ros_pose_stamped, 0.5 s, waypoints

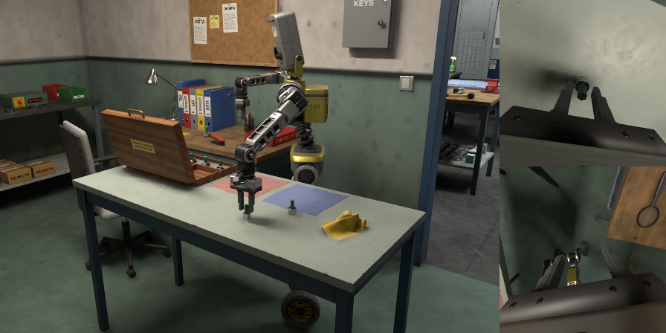R 359 -298 172, 1 1 -100, -9 -100 -1, 68. L 168 704 45, 0 0 -100, 90 -44 0, 33. Base. Camera -86 2175 680, 15 -94 -30, -99 -16 -1
right_pose: {position: {x: 0.3588, y: -0.2976, z: 0.1719}, orientation: {x: -0.999, y: 0.043, z: -0.002, w: 0.003}}
right_gripper: {position: 0.0683}
left_pose: {position: {x: 0.1682, y: 0.7038, z: 0.0450}, orientation: {x: -0.848, y: -0.530, z: -0.002, w: 0.002}}
left_gripper: {position: 0.0332}
base: {forward: 0.0000, left: 0.0000, turn_left: 0.000}

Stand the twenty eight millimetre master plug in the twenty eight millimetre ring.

left_pose: {position: {x: 0.1680, y: 0.7037, z: 0.0453}, orientation: {x: -0.848, y: -0.529, z: -0.002, w: 0.002}}
left_gripper: {position: 0.0202}
